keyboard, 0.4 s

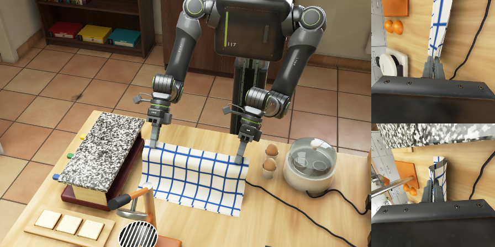R -121 981 1021, -17 74 -65, 20 67 71, 3. L 161 980 945, -30 79 -54, 17 60 78, 3. Camera 2025, -1 66 75, 100 1 0

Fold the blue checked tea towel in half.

R> d12 f44 w45 k3 j1 x3 L> d13 f44 w44 i6 e1 j1 x3
